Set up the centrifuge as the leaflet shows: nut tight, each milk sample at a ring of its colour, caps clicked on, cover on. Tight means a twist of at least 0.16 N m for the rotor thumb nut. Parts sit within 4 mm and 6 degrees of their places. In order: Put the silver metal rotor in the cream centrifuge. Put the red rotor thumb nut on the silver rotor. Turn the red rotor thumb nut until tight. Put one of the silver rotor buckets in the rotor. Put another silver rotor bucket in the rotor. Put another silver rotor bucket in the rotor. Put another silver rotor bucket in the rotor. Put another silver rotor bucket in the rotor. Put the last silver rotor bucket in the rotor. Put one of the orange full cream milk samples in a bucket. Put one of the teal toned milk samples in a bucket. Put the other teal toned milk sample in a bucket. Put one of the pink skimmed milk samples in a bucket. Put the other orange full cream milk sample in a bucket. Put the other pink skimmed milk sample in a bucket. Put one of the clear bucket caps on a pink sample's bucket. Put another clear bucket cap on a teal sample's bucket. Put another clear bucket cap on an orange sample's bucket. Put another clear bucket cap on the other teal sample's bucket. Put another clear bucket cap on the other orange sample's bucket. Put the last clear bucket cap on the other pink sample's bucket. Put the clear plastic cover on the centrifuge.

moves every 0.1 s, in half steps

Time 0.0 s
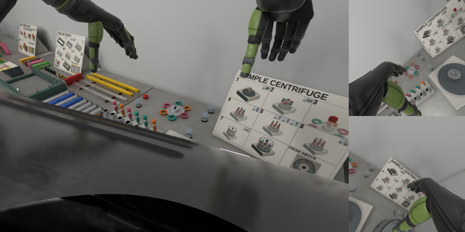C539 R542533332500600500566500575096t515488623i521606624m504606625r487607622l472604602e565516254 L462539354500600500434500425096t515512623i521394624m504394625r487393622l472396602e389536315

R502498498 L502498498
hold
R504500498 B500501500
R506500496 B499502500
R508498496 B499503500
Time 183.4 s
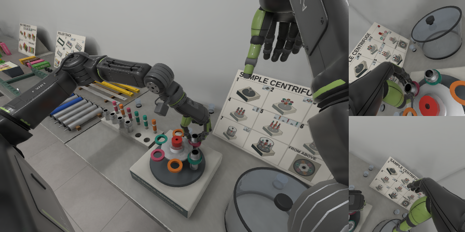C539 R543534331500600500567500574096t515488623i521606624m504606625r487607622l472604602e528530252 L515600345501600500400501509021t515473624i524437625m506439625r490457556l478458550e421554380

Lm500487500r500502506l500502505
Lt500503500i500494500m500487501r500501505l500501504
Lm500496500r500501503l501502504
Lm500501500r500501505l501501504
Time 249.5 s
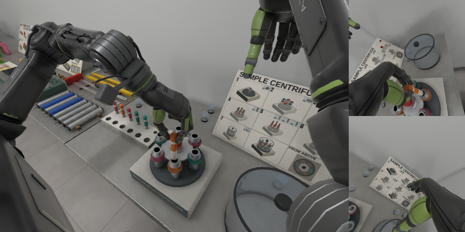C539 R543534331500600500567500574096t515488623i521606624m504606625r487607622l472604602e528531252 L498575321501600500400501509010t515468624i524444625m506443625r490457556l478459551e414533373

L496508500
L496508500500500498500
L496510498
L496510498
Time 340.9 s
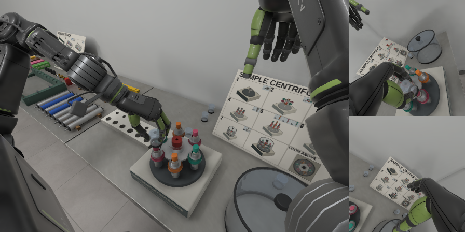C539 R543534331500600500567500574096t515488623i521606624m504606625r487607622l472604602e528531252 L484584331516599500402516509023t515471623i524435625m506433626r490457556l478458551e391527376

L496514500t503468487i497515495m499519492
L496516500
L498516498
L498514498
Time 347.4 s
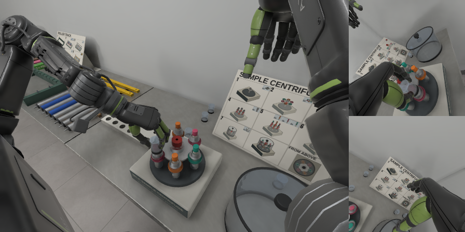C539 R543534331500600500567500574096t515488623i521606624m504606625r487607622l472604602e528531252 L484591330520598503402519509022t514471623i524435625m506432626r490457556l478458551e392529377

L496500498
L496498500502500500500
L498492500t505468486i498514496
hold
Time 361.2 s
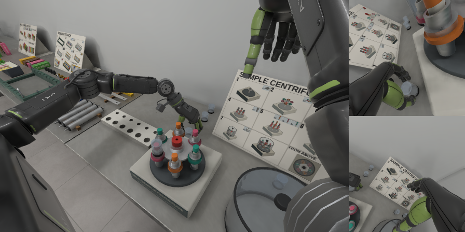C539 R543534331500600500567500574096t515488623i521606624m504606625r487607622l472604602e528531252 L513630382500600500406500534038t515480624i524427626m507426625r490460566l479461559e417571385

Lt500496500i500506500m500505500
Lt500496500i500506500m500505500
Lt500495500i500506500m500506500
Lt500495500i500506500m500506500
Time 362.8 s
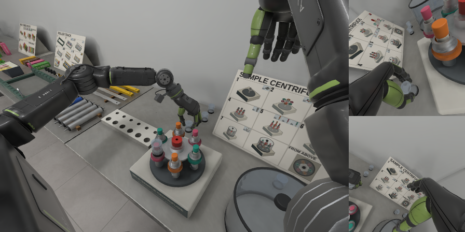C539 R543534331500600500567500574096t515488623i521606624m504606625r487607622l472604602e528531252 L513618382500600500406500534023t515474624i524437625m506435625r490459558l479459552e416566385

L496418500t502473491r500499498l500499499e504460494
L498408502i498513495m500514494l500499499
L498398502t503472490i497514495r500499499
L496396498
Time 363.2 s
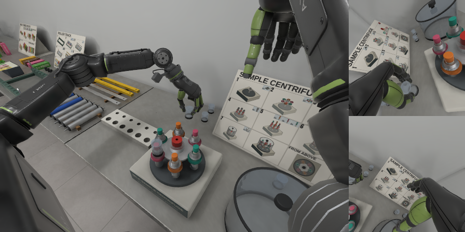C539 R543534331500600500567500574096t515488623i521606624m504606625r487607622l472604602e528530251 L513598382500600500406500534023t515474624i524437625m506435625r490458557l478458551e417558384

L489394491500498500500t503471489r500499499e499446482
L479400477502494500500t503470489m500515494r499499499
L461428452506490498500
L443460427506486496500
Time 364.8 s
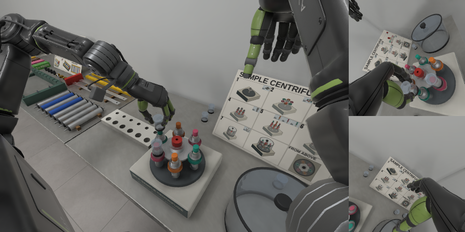C539 R543534331500600500567500574096t515488623i521606624m504606625r487607622l472604602e528530252 L486583346507599511401506510022t515473624i524437625m506434625r489458556l478458551e391528377

L498498498
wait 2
L498500498502500500500
L496504498504500500500
L496510496
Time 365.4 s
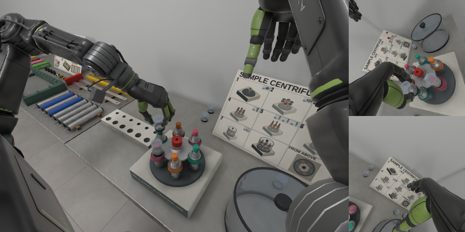C539 R543534331500600500567500574096t515488623i521606624m504606625r487607622l472604602e528530252 L486583346507599512401506510022t515473624i524437625m506434625r489458556l478458551e391527377

L496514496502500498500
L496518498e502498498
L496518500
L496516498
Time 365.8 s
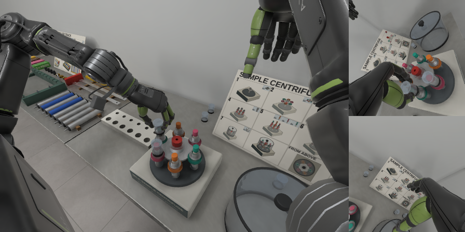C539 R543534331500600500567500574096t515488623i521606624m504606625r487607622l472604602e528530252 L486587345508599513401506510022t515473624i524437625m506434625r489458556l478458551e391527377

L496516498
L498512500
L498508500
hold
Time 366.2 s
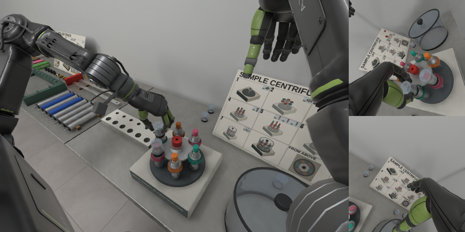C539 R543534331500600500567500574096t515488623i521606624m504606625r487607622l472604602e528530252 L486590345508599513401506510022t515473624i524438625m506434625r489458556l478458551e392528377

hold
hold
L500498500
L502500500
hold
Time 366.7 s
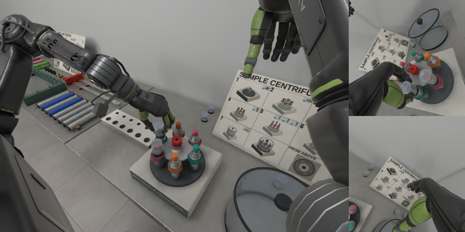C539 R543534331500600500567500574096t515488623i521606624m504606625r487607622l472604602e528530252 L486590345508599513401506510022t515473624i524438625m506434625r489458556l478458551e392528377

L500500502
hold
L498500502498500500500
L498500502496500502500
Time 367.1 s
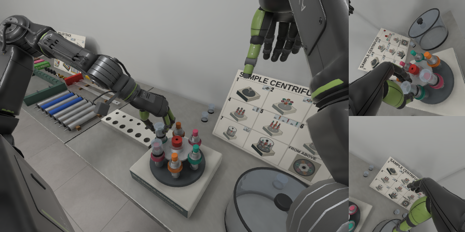C539 R543534331500600500567500574096t515488623i521606624m504606625r487607622l472604602e528530252 L486591346507599513401506510022t515473624i524438625m506434625r489458556l478458551e392529378

L500502504494500502500
L500502504494498502500
L498502502494500502500
L498500500494500502500
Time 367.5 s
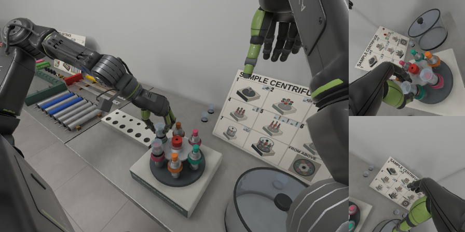C539 R543534331500600500567500574096t515488623i521606624m504606625r487607622l472604602e528530252 L487592346505600508401504510022t515473624i524438625m506434625r489458556l478458551e393531379

L498500502492500503500
L498500502492500503500
L498500502492500503500
L500500500494500502500
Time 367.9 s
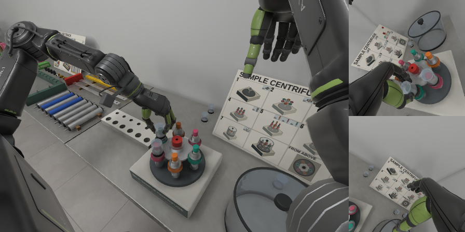C539 R543534331500600500567500574096t515488623i521606624m504606625r487607622l472604602e528530252 L487592347503600502400503509022t515473624i524438625m506434625r489458556l478458551e393533380

hold
hold
hold
L498502500
L498506500
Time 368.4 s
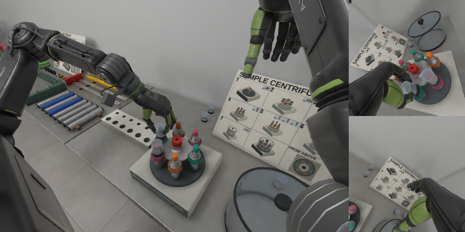C539 R543534331500600500567500574096t515488623i521606624m504606625r487607622l472604602e528530252 L487593347503600502400503509022t515473624i524438625m506434625r489458556l478458551e393533381

L496508500
L496508500
L498506500
L498506500
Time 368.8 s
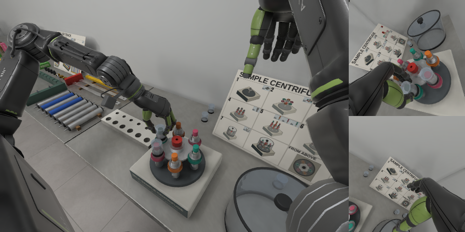C539 R543534331500600500567500574096t515488623i521606624m504606625r487607622l472604602e528530252 L487594347503600502400503509022t514473624i524438625m506434625r489458556l478458551e393534381

L498508498
L498510498
L498512498
L498514500
hold
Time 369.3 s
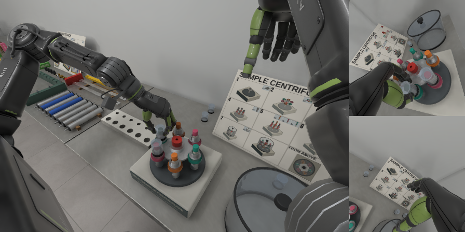C539 R543533331500600500567500574096t515488623i521606624m504606625r487607622l472604602e528530252 L487594347504600502400503509022t514474624i524438625m506435625r489458556l478458551e393534381

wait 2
L498508500
L498504498t505468488e500496496
L498500498
L498496498
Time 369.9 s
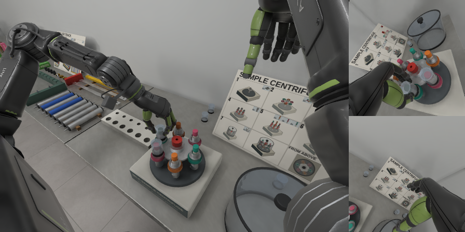C539 R543534331500600500567500574096t515488623i521606624m504606625r487607622l472604602e528531252 L487594347503600501400503509022t515474624i524438625m506435625r489458556l478458551e393534381

L498492498
L496490498500500500500
hold
hold
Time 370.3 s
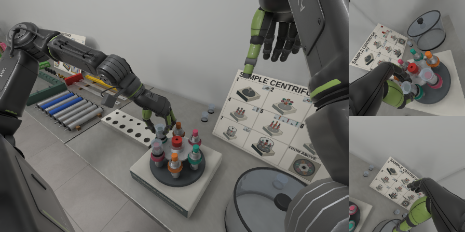C539 R543534331500600500567500574096t515488623i521606624m504606625r487607622l472604602e528531252 L487593347502600501400502509022t515474624i524438625m506435625r489458556l478458551e393533380

hold
hold
L500500498
L498504498
L498506498
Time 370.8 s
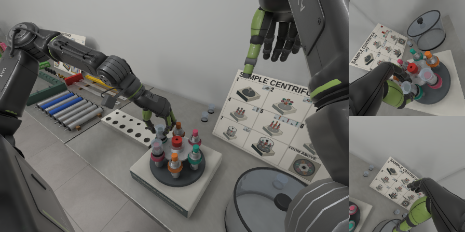C539 R543534331500600500567500574096t515488623i521606624m504606625r487607622l472604602e528531252 L487594347503600501400502509022t515474624i524438625m506435625r489458556l478458551e393534380

L498504498
hold
hold
Lt501483495i498508497m500508497
Lt500501500i500501500m500501500
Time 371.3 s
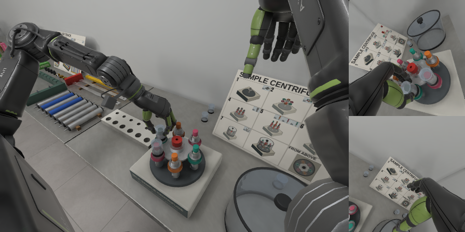C539 R543534331500600500567500574096t515488623i521606624m504606625r487607622l472604602e528531252 L487594347503600501400502509023t515474624i524437625m506434625r489458556l478458551e393534381

Lt500502500i500498500m500498500
Lt500504500i500496500m500496500
L496502500t500508500i500488500m500490500r500501502l500501501
Lt500511500i500484500m500486500r501503503l500501503
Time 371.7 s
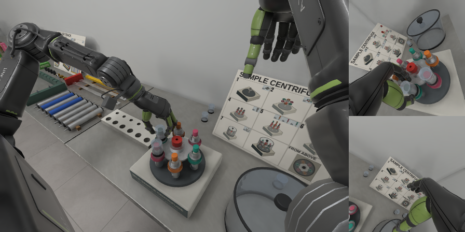C539 R543534331500600500567500574096t515488623i521606624m504606625r487607622l472604602e528531252 L487595347502600501400502509037t515480624i524429625m506427625r490458557l478459552e393534381

Lt500507500i500489500m500491500r500502506l500501503
Lm500497500r500501504l501502505
Lr500500503l500500503
Lt500499500r500500502l500500503
Lr500500502l500500502
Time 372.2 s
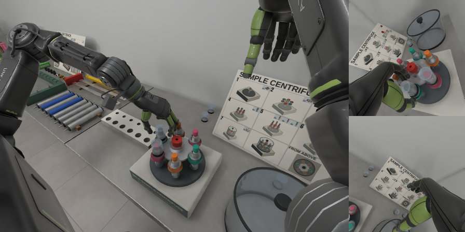C539 R543534331500600500567500574096t515488623i521606624m504606625r487607622l472604602e528531252 L487595347503600501400502509049t515485624i524421625m506421625r490460563l478460557e393534381

L498496500r500500502
L498490500r500500502
L498480500r500500502l501500501
L498470500
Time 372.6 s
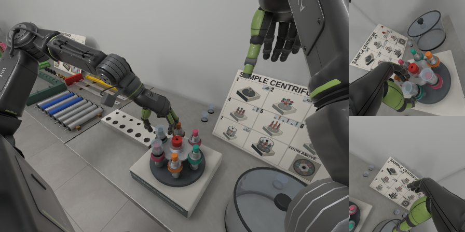C539 R543534331500600500567500574096t515488623i521606624m504606625r487607622l472604602e528531252 L487592347503600501400502509048t515485624i524421625m506421625r490460565l479460559e393534381

L496458498l500500501
L503454508e496488494
L514460527500496500500
L527472546498492502500
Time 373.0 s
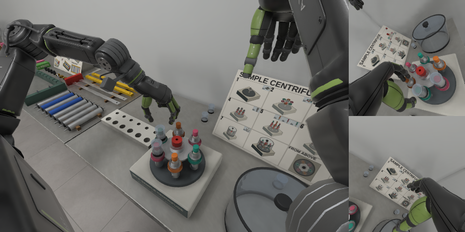C539 R543533331500600500567500574096t515488623i521606624m504606625r487607622l472604602e528530252 L489584351502600501400502507048t515485624i524421625m506421625r490460566l478461559e392532380

L540486564498490502500
L547494575500490502500e532516504
L549496581500488500500
L549498581500488500500
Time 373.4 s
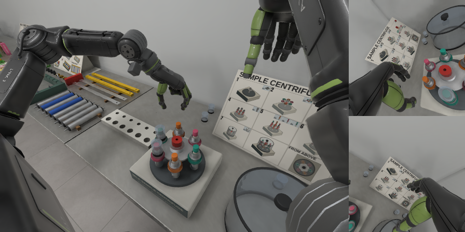C539 R543534331500600500567500574096t515488623i521606624m504606625r487607622l472604602e528530252 L499582367501600500400501499048t515485624i524421625m506421625r490460566l478461559e399535381

L551506581500488500500e548524501
L551518577500488500500
L548534569500488500500
L544546557500490500500
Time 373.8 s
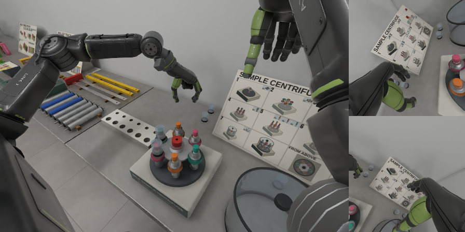C539 R543534331500600500567500574096t515488623i521606624m504606625r487607622l472604602e528530252 L509587382500600499400500491048t515485624i524421625m506421625r490460566l478461559e409542381

L537548546502492500500e542532497
L528544534502494498500
L522536525502496498500
L515528519
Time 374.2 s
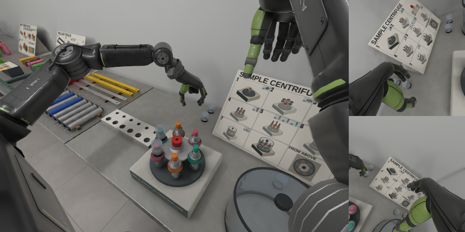C539 R543534331500600500567500574096t515488623i521606624m504606625r487607622l472604602e528530251 L517597390500600500401500487048t515485624i524421625m506421625r490460566l478460559e416548381

L511516515500498500500
L507508510
hold
L498500498
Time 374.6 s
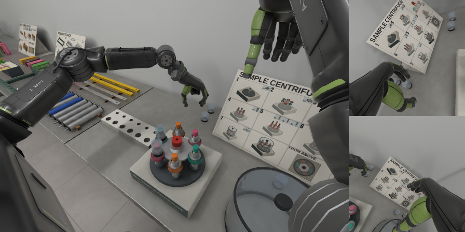C539 R543534331500600500567500574096t515488623i521606624m504606625r487607622l472604602e528530251 L518599392499600499401499486048t515485624i524421625m506421625r490460566l478460559e419551380

L496498498502498498500
hold
L496498500500500500500
L498498500
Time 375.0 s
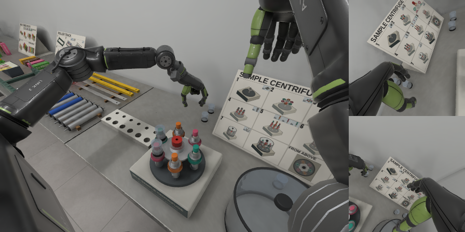C539 R543533331500600500567500574096t515488623i521606624m504606625r487607622l472604602e528530251 L518599392500600500401500485048t515485624i524421625m506421625r490460566l478460559e418550381

Ri501500500r500492501l500499501 L498498498
Ri502500500m501500500r500462496l502480507
Rm502500500r502437471l505448498
Ri502500500r502446450l507437471
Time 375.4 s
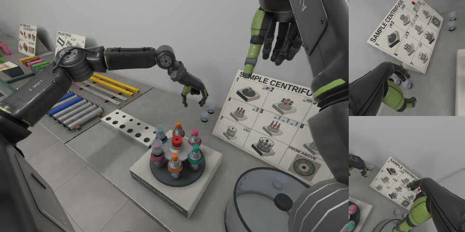C539 R543534331500600500567500574096t515488623i523605624m505606625r488553607l475566607e528530251 L518599392500600500401500486048t515485624i524421625m506421625r490460566l478460559e419551380

Rr502473451l505458452
Rr501495472
Rl500500482
hold
